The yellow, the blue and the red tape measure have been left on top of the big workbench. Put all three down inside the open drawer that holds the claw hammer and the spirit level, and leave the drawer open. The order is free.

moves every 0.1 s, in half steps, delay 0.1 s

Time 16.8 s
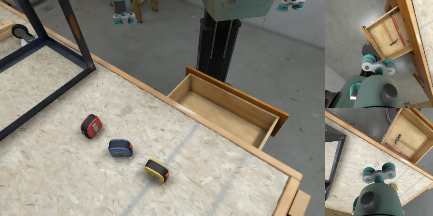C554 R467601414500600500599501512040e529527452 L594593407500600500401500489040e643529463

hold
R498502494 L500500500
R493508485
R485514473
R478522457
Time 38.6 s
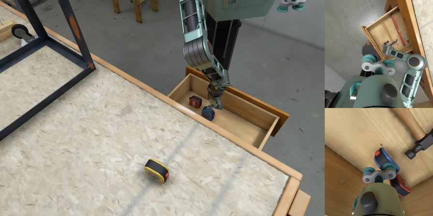C554 R561753434500600500407500463040e529634412 L594593407500600500401500489040e643529463

R488440483
R483422474
R481408466
R477402459500500500500
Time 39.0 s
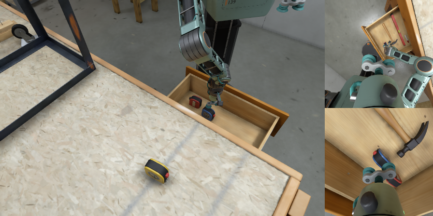C554 R559740430500600500407500463040e525624409 L594593407500600500401500489040e643529463

R471404457
R471404455500494500500
R470404453498488501500
R470406451496484501500
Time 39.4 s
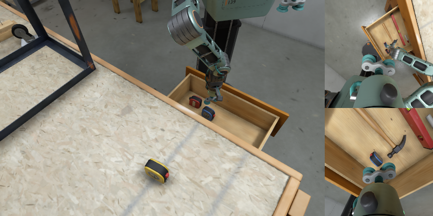C554 R552716419500600499409500459040e514599408 L594593407500600500401500489040e643529463

R469408449496482501500
R466408446496480501500
R465410444494480502500
R463412444494480502500
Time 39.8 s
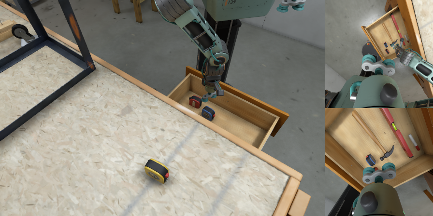C554 R545697408500600496415497447040e505580412 L594593407500600500401500489040e643529463

R462412441496478501500
R462418439496480501500
R458420436494480502500
R457422432494480502500
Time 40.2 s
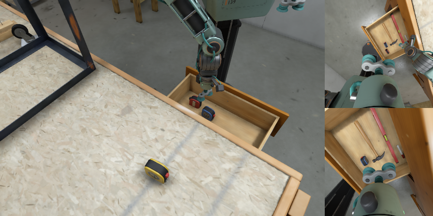C554 R537679395500600492424495435040e497566421 L594593407500600500401500489040e643529463

R455424430496480501500
R452428427496480501500
R451434425494480502500
R449440424494480502500
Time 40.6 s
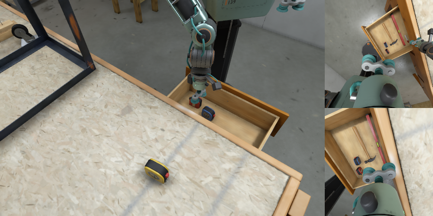C554 R527664380501599489435492425040e492558427 L594593407500600500401500489040e643529463

R448444422494480502500
R445448419494480502500
R444452417494480502500
R444456415494480502500
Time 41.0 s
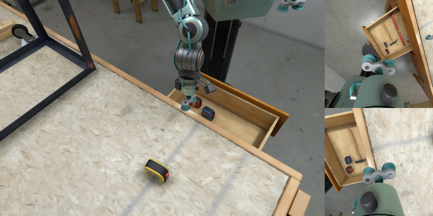C554 R515652363502599486447489416040e492556429 L594593407500600500401500489040e643529463

R442460416494480502500
R439464414494480502500
R439466413494480502500
R440466412496484501500
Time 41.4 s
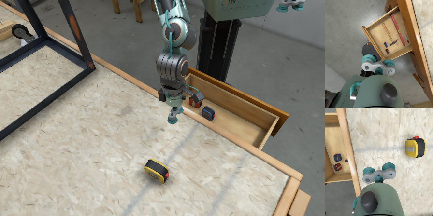C554 R503644344504598483460486410040e496560424 L594593407500600500401500489040e643529463

R439468414496490501500
R446474423
R454480435
R466484452
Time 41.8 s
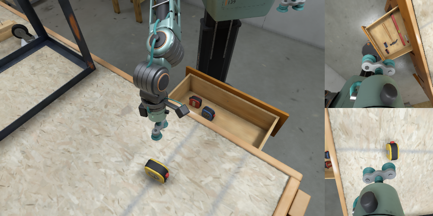C554 R492638328504598482464485408040e503573415 L594593407500600500401500489040e643529463

R477488467
R488494483
hold
hold
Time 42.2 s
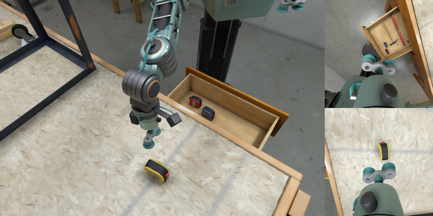C554 R489637324504598482464484408040e506582412 L594593407500600500401500489040e643529463

R500498500
hold
hold
R501516497
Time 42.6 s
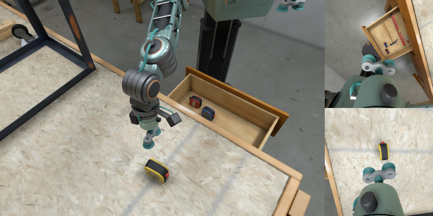C554 R489637324504598481464484408040e506582412 L594593407500600500401500489040e643529463

R502534493
R501554489
R502568487
R501576485501500502500
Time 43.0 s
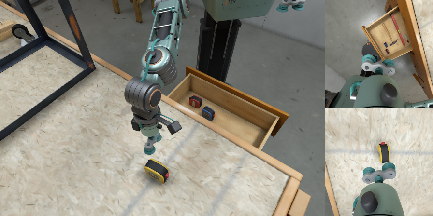C554 R489647322504598482464484408040e506590410 L594593407500600500401500489040e643529463

R502574487501500502460
R503566489
R501550491
R500532494
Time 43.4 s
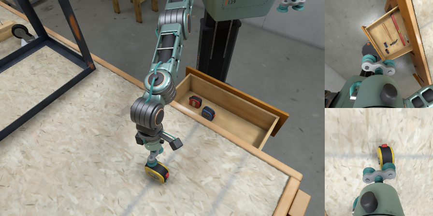C554 R490661319503598482464484408000e508607408 L594593407500600500401500489040e643529463

R499516496
R500512500
hold
hold
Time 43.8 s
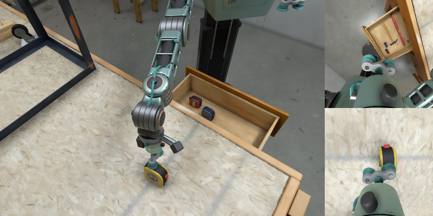C554 R490662318502598479464481409000e507611409 L594593408500600500401500489040e643529463

hold
R502498506e500466500
R506486511e496428499
R518470524e494380506
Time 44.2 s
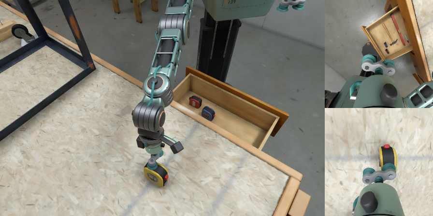C554 R490662318502598480464482408000e507604409 L594593407500600500401500489040e642529463

R532454542503498497500e493364517
R551450561e488364529
R565458578506496498500
R568466583508494498500
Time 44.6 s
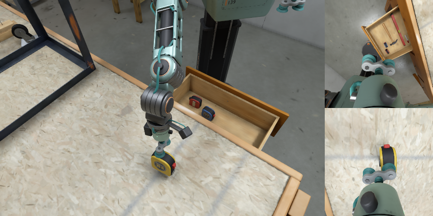C554 R499653329502598478465480408000e504574415 L594593407500600500401500489040e643529463

R568476583508492498500
R571482584
R572484586508494498500
R572484588508494498500
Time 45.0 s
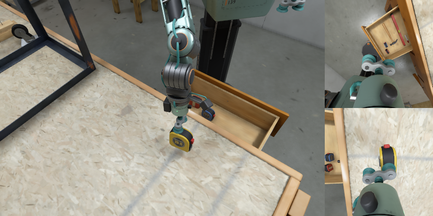C554 R513649346503598479468481407000e502557424 L594593407501600500401501489040e643529463

R574486588508494498500
R573492586508494498500
R573500586505494496500
R573508584505494496500
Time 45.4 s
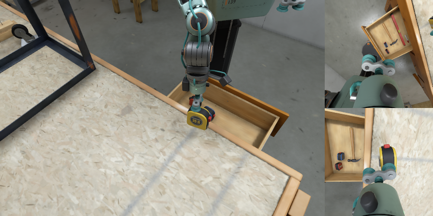C554 R527647362504598479472481406000e502549430 L594593407500600500401500489040e643529463

R571516584508494498500
R567530579508494499500
R566544576508494498500
R560560569506494498500
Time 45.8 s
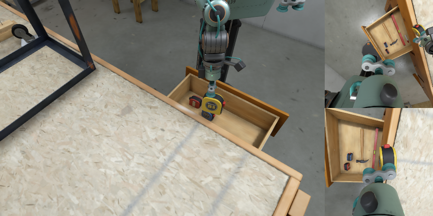C554 R543653381505598480476481405000e506545432 L594593407500600500401500489040e643529463

R554572563506494498500
R547582554506494498500
R543586549506494498500
R540590548506494498500
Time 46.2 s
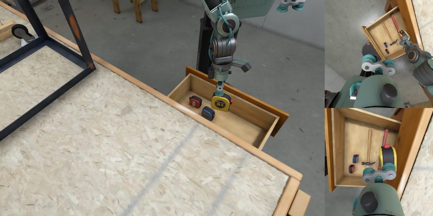C554 R553670393505598480479481404000e515553424 L594593407500600500401500489040e643529463

R539592544506494498500
R537594543506494498500
R536594539506494498500
R534596540506494498500
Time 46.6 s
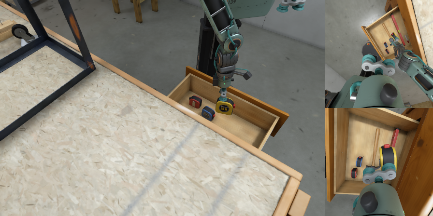C554 R561691402506598480483482403000e526569414 L594593407500600500401500489040e643529463

R533596538506494498500
R531596536506494498500
R530596535504494499500
R530598535504494499500
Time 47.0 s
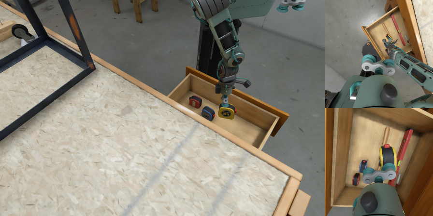C554 R568712409507598481487482403000e537589409 L594593407500600500401500489040e643529463

R527598531
R524600530506496498500
R522598529
R521594525
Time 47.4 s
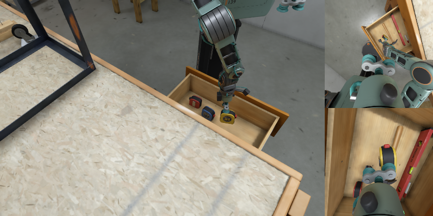C554 R573734415508598481489482402000e544610409 L594593407500600500401500489040e643529463

R517588520e509592514
R511576513e500580515
R505560509504500501500
R502540506
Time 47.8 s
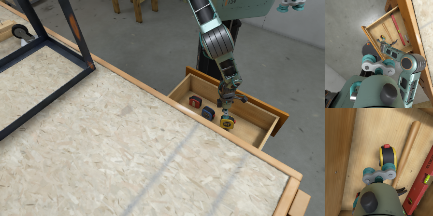C554 R576751418508598481489482402000e547628412 L594593407500600500401500489040e643529463

R501524502
R501510502
hold
R500498500506498498500
